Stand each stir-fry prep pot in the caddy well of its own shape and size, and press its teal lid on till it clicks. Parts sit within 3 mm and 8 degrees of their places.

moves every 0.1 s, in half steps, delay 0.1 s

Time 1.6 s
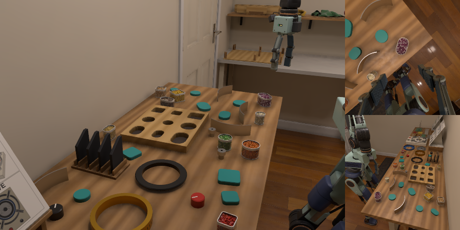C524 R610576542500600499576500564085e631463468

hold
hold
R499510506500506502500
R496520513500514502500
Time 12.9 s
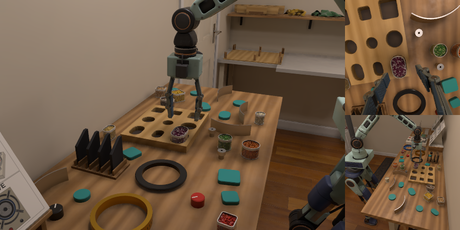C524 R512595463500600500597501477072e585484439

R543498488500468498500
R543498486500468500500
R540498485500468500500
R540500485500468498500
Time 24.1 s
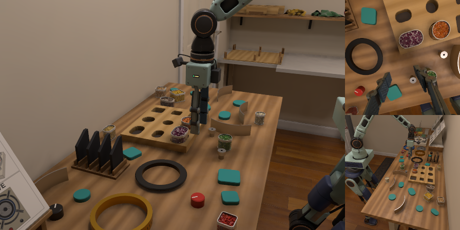C524 R522595443500600500539500592063e595476440

R514494405
R514494407498502500500
R514496409
R512498410500502500500
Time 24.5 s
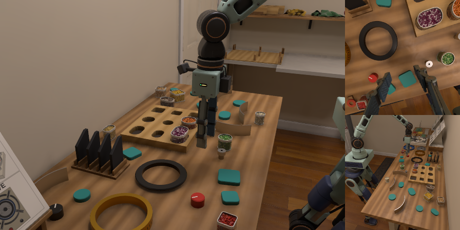C524 R525594422500600500541500591063e598475432

R510500408500504500500
R510502404
R511502402
R511502402500502500500
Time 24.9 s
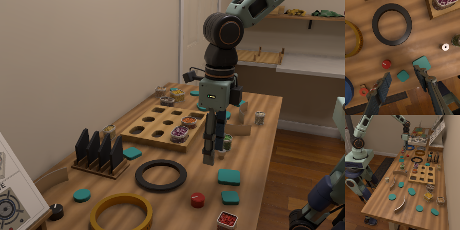C524 R528594399500600500543500590063e599477422

R510500404
R510496408498502500500
R509498416498502500500
R508512436498502500500
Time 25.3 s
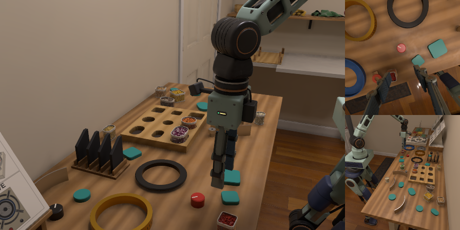C524 R530593378499600500544500590063e599481413

R503530461
R502534482
R501530494
R502516500
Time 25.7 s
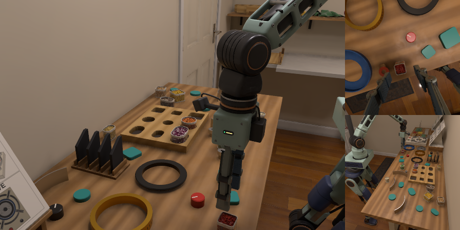C524 R531599371500600500545500589063e597485409

hold
hold
hold
R500510498500502500491
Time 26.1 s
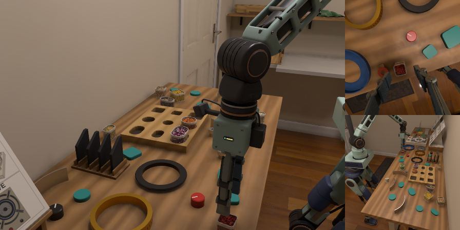C524 R531600371499600500545500589063e597485409

R499522496e496512486
R499536496500502500500
R499542496500502500500
R500542498500504500500
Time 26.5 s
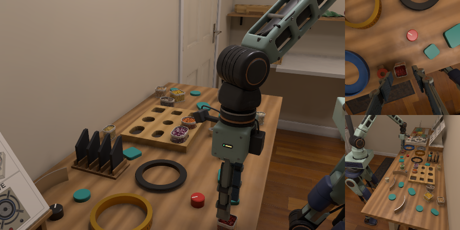C524 R531605370499600500546500589054e596487407

R498534496
R499524496500502500500
R499516496
R500508498
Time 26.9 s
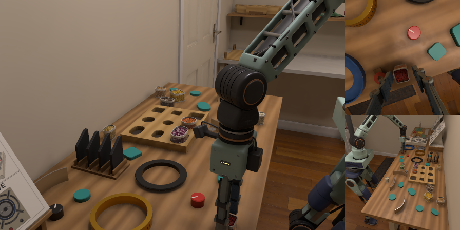C524 R531612370500600500548500588054e593491405

hold
R500500500
hold
R500500500500500500473
hold
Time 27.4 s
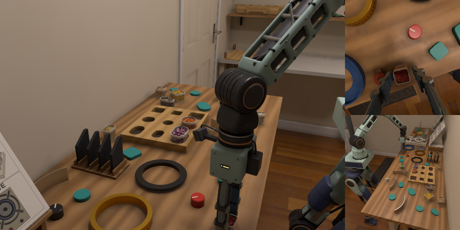C524 R531613369500600500548500588054e593491405

hold
hold
hold
hold
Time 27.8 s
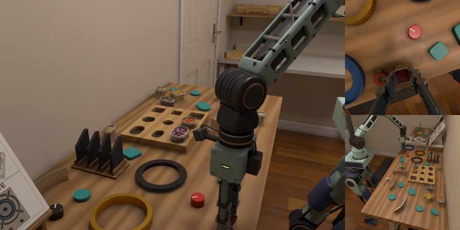C524 R531613369500600500548500588035e593491405

hold
hold
R500482500
R500460500
R500434500
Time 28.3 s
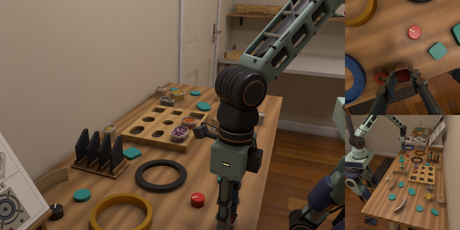C524 R531611369500600500548500588035e593491405

R499420506
R498434529
R495456555
R487482574500498498500
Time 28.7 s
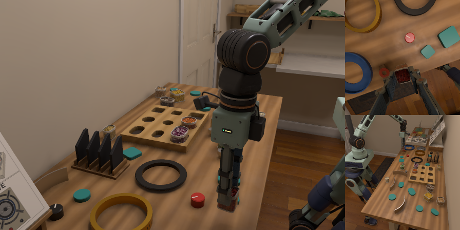C524 R530596373499600500548501588035e598484410

R483494585
R483502587502498500500
R485502589502496500500
R487502588
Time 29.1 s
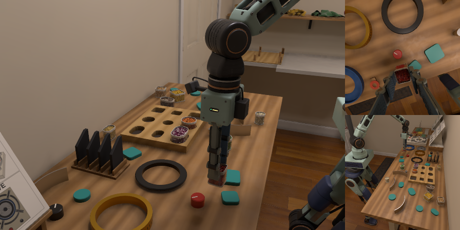C524 R527595394500600500546500589035e597479420

R487502588500498500500
R485500589
R484498591502498500500
R483498589502498500500
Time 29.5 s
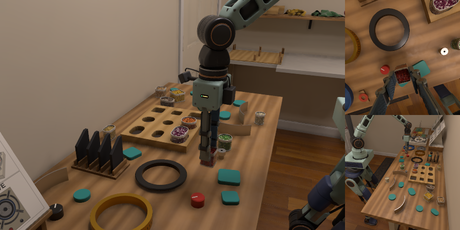C524 R523595414500600500544500590035e596477428

R483502589502498500500
R483500589500496500500
R486500591
R488498590
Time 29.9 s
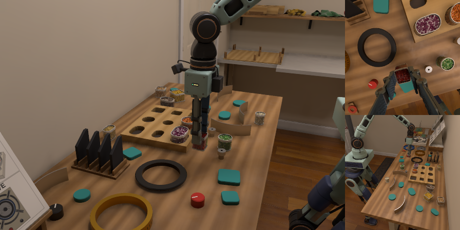C524 R520595431500600500543500591035e594477434

R488498590502498502500
R485496589
R485498589500498500500
R484500591500498500500
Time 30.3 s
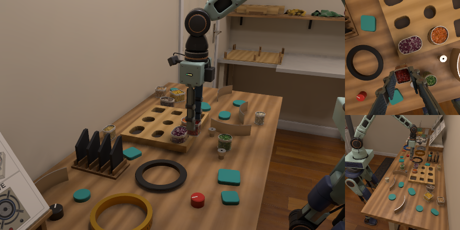C524 R517595454500600500541500591035e591478444

R482502593500496500500
R484500593
R486500595
R488500594502498502500
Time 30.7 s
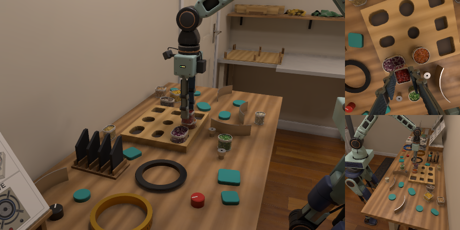C524 R513595471500600499539500592035e588481451

R486498593
R485496589500498500500
R484496591500496500500e479528539
R484498591
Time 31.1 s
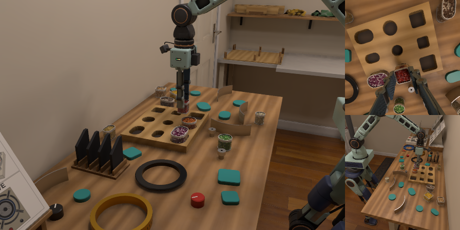C524 R510594494500600499537500593035e583487463

R485500587502498502500
R486504580
R487512574500498500500
R492530549500498500500
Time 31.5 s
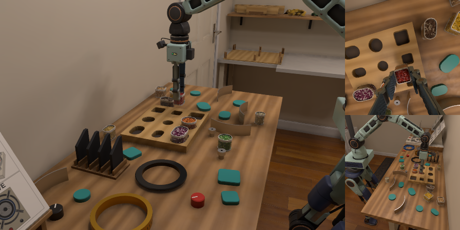C524 R507595512500600500536500593035e579495472

R497546525
R499546506
R498536502
R498518500
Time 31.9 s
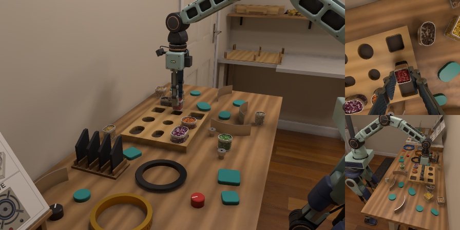C524 R506604515500600500535500594035e577499475

R500506500
hold
hold
hold
R498504500
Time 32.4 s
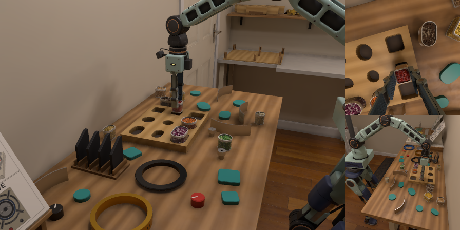C524 R506605515500600500535500594035e576500475

R496508501
R496510501
R496508499
R498508498
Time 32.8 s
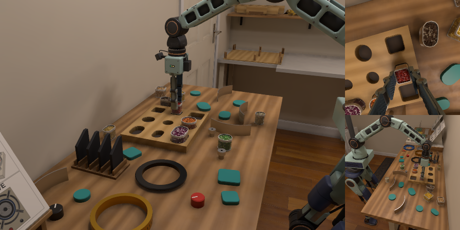C524 R506607515500600500535500594035e575501475

R498510498
R500510498
R500510498
R500510500
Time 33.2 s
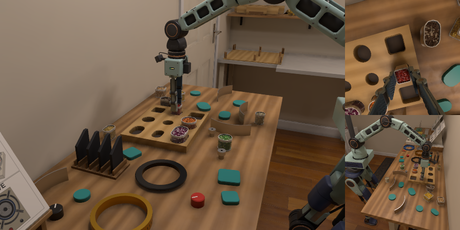C524 R506609515500600500535500593035e575502475

R498512500
R500512500
R500508500
R500500500
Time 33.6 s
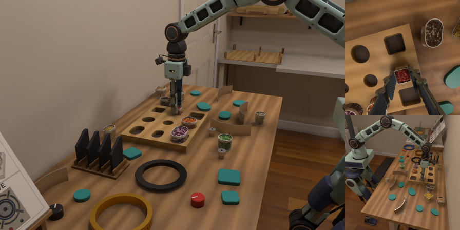C524 R506611515500600500535500594035e574503475

hold
hold
hold
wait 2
R500500500500500500519
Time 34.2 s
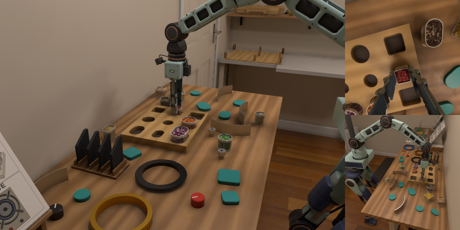C524 R505611515500600500535500594035e574503475

hold
hold
hold
hold
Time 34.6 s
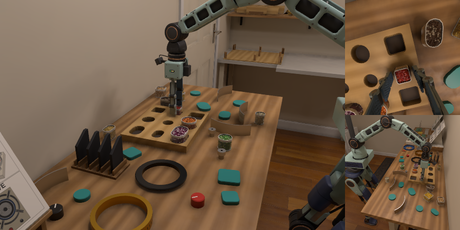C524 R505611515500600500535500594054e574503475

hold
R500478500
R502456500
R512440498
R526440497
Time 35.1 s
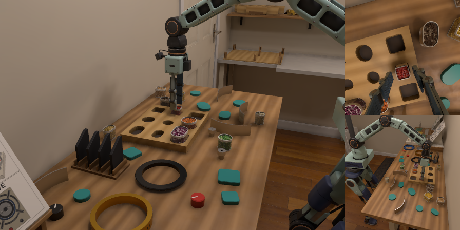C524 R506603515500600500535500594054e577498474

R554460495
R578486494
R590496490
R591496486
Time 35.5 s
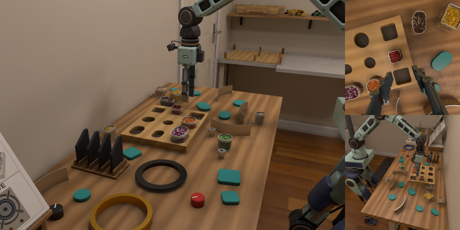C524 R522598514499600500535500594054e587486472

R593496484
R593498488
R596498492
R598498491
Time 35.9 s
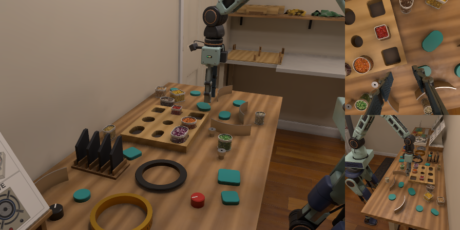C524 R540597511499600500535500594054e597477469

R593498490
R590500490
R591500490
R593498490
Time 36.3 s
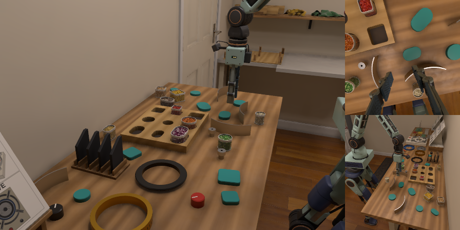C524 R560597509499600500535500594054e609469466

R595496490
R591498490
R574518492
R554540497
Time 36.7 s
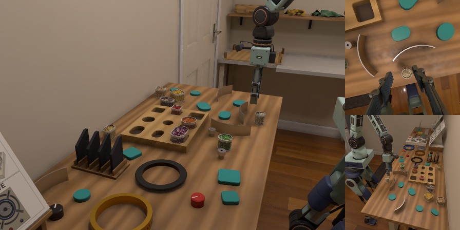C524 R580597507499600500535500594054e622464463

R526558499
R508566499
R498556498
R498538498
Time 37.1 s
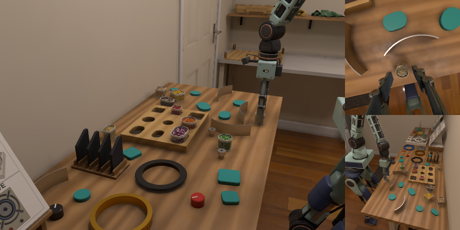C524 R585611507500600500535500593054e616467469

R498518498
hold
R500500500
hold
R500500500500500500472
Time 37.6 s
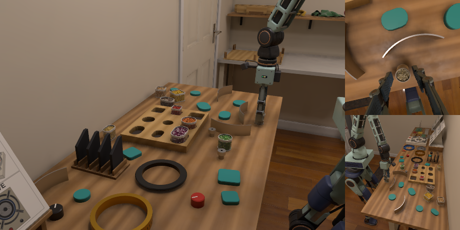C524 R585613506500600500535500594054e614468470

hold
hold
hold
hold
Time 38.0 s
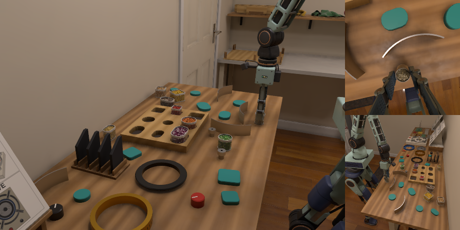C524 R585613506500600500535500594035e614468470

hold
hold
hold
R500482500
R498460500
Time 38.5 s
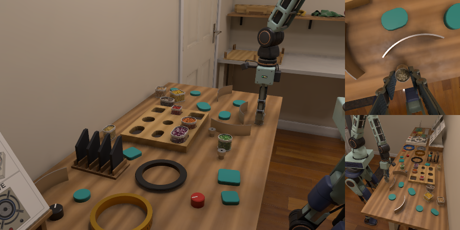C524 R585613506500600500535500594034e614468470

R496438501
R490430501
R469444498
R444466491
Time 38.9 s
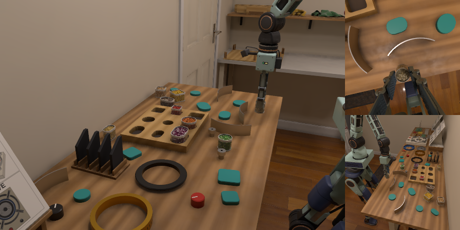C524 R582598506499600500536500593034e623463463

R424486488
R412494487
R410496488
R412496487
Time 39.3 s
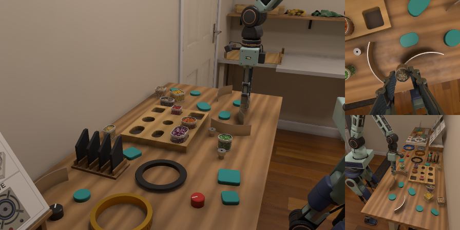C524 R566596504501600500535500594034e617465463

R414496487
R411496485
R411498483
R413500485
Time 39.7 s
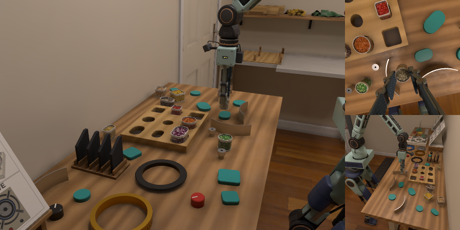C524 R547595501501600500536500593034e606470464

R412500487
R410502488
R411500485
R415498485e451538494
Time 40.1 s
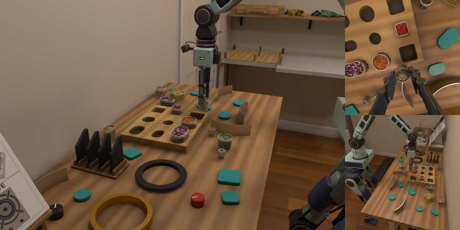C524 R525595497501600500536500593034e592479464

R416498487e449542495
R412502487e447550499
R411506485e448554501
R420510486e452554502
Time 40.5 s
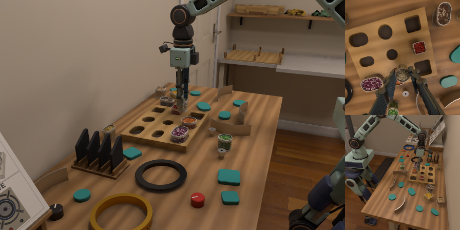C524 R508595495501600500536500593034e583487463

R445526493e464546503
R474544499
R490544499
R496530499
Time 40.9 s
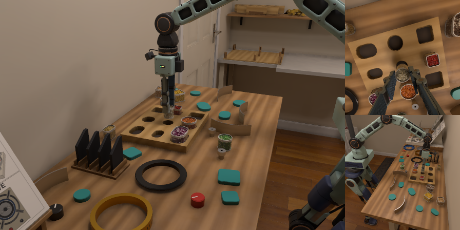C524 R498603493500600500535500594034e574499464

R500516498
hold
hold
hold
R500502500
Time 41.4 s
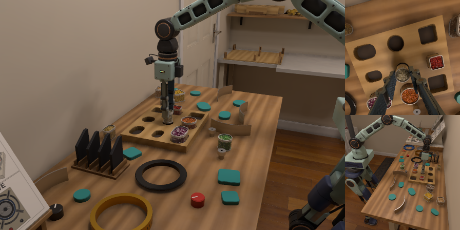C524 R498605493500600500535500594034e573500464

R500504502
R500506502
R500508502
R500508502
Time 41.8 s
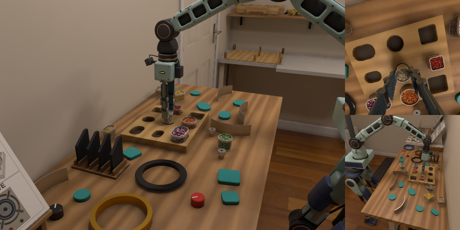C524 R498606493500600500535500594034e573500464

R500508500
R500508500
R500508498
R500508498
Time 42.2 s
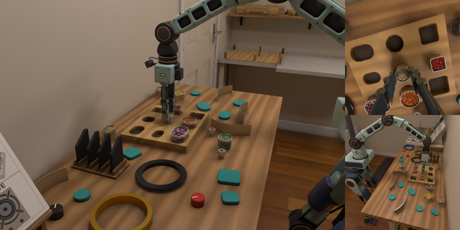C524 R498608493500600500535500594034e572501465

R500508500
R500508500
R500510500
R502508500
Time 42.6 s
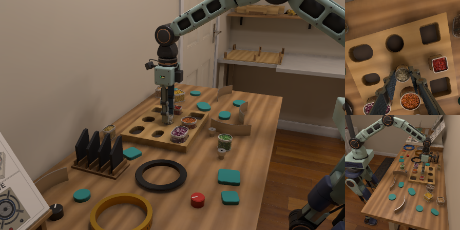C524 R498610493500600500535500594034e572502465

R502504500
hold
hold
R500502500500500500522
hold
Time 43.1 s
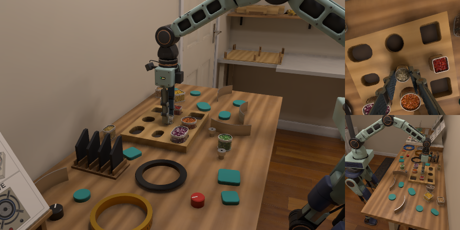C524 R498611493500600500535500594034e572502465

hold
hold
hold
hold
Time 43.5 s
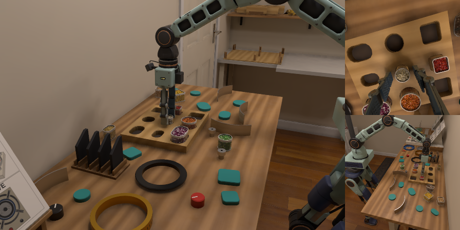C524 R498611493500600500535500594056e572502465

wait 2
R500482500
R502460500
R509440495
R521436487
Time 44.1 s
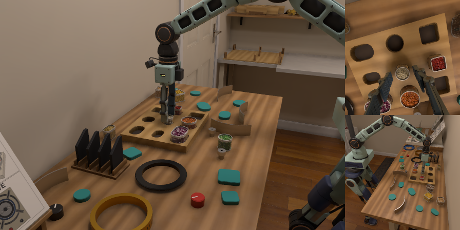C524 R498605493499600500535500593057e574498464

R541456471
R561482454
R570498447
R573500444
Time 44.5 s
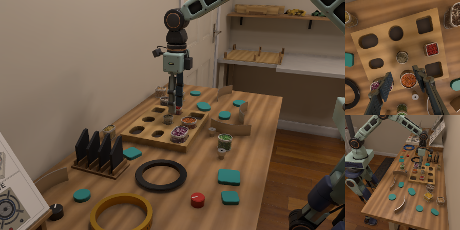C524 R507597487499600500535500593056e581488460

R576500446
R576498446
R576498446
R574500448
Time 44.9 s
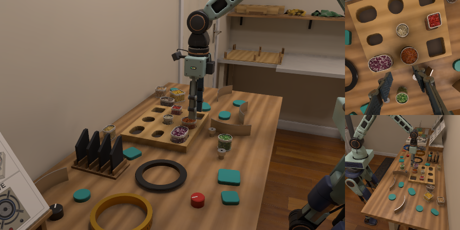C524 R523597475499600500535500594056e593477454

R574502446
R570502447
R557518456
R539538471
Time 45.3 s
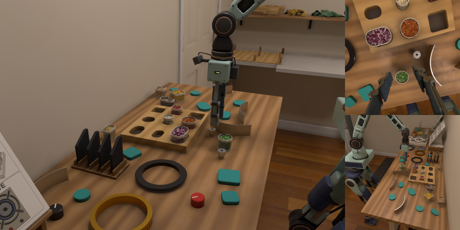C524 R541598462499600500535500594056e606469449

R518556484
R503560494
R500552500
R500536500
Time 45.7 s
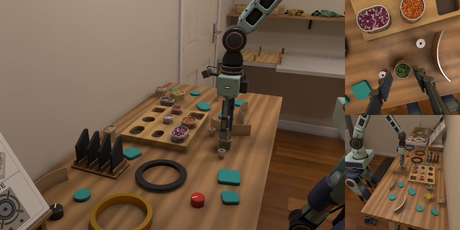C524 R544608459500600500536500593056e601471448

R502518500
hold
hold
hold
